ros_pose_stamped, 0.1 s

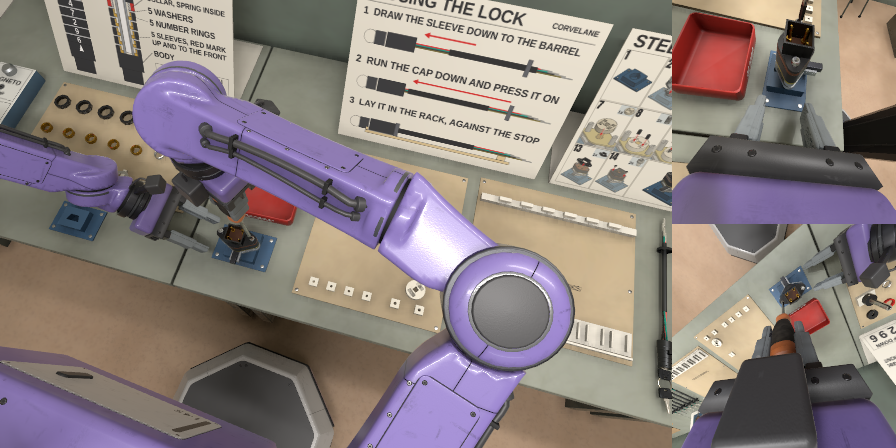R 398 14 238, -2 2 -100, 32 95 2, 30. L 392 112 34, 6 -76 -64, -100 -8 0, 50. Base. Camera 218 -217 787, 34 13 -93, 34 -94 0
right_pose: {position: {x: 0.3980, y: 0.0139, z: 0.2380}, orientation: {x: -0.161, y: -0.987, z: -0.010, w: 0.013}}
right_gripper: {position: 0.0299}
left_pose: {position: {x: 0.3918, y: 0.1120, z: 0.0335}, orientation: {x: 0.664, y: -0.616, z: 0.311, w: 0.287}}
left_gripper: {position: 0.0497}
base: {forward: 0.0000, left: 0.0000, turn_left: 0.000}

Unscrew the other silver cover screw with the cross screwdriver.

right_pose: {position: {x: 0.3989, y: 0.0145, z: 0.2389}, orientation: {x: -0.468, y: -0.884, z: -0.014, w: 0.009}}
right_gripper: {position: 0.0001}
left_pose: {position: {x: 0.3916, y: 0.1122, z: 0.0336}, orientation: {x: 0.664, y: -0.616, z: 0.312, w: 0.287}}
base: {forward: 0.0001, left: 0.0001, turn_left: 0.000}
